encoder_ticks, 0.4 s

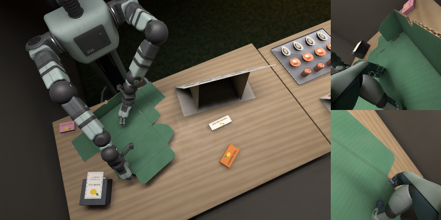R joints 103 -2 6 48 13 -28 4, 684 -186 812, -19 3 -98, 96 -18 -19, 33, tips 14 15 91, 14 65 92, 3 57 105, -8 34 55. L joints 109 6 44 109 12 19 -57, 421 -66 793, 3 -2 -100, -49 87 -3, 81, tips 13 10 103, 18 -89 104, 3 -90 105, -11 -90 102. Torso joints 679. Base. Camera 850 -12 1732, -33 15 -93, 54 84 -6
3222,2028,2122,2599,2196,1725,2090,33,14,15,91,14,65,92,3,57,105,-8,34,55,3283,2116,2554,3294,2186,2264,1399,81,13,10,103,18,-89,104,3,-90,105,-11,-90,102,679,0,0,2048

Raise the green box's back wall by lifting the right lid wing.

3261,2032,2126,2641,2198,1728,2089,33,13,14,90,13,64,91,4,57,105,-8,34,55,3273,2112,2550,3284,2185,2262,1396,81,13,6,103,18,-89,104,2,-91,105,-11,-90,102,678,0,0,2048
